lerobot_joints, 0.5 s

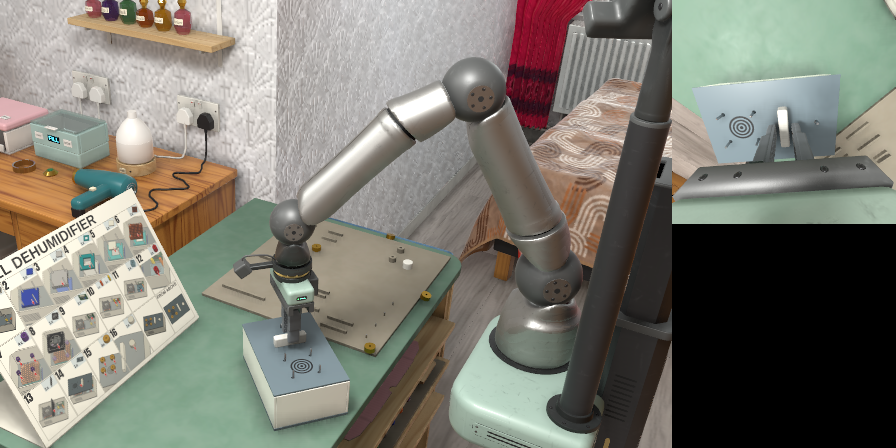R joints -29 23 3 113 -2 44 -15, 428 244 110, 0 0 -100, 75 -66 0, 22. Torso joints 420. Base. Camera -121 1188 921, 39 -79 -47, -88 -47 5
{"j1.pos": -29.4, "j2.pos": 22.8, "j3.pos": 3.4, "j4.pos": 113.2, "j5.pos": -2.0, "j6.pos": 44.2, "j7.pos": -14.7, "grip.pos": 20, "t1.pos": 420.3, "forward.pos": 0.0, "left.pos": 0.0, "turn_left.pos": 0.0}

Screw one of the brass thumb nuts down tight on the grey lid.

{"j1.pos": -19.7, "j2.pos": 16.0, "j3.pos": 2.1, "j4.pos": 118.2, "j5.pos": 1.6, "j6.pos": 45.0, "j7.pos": -25.5, "grip.pos": 35, "t1.pos": 420.2, "forward.pos": 0.0, "left.pos": -0.1, "turn_left.pos": 0.0}
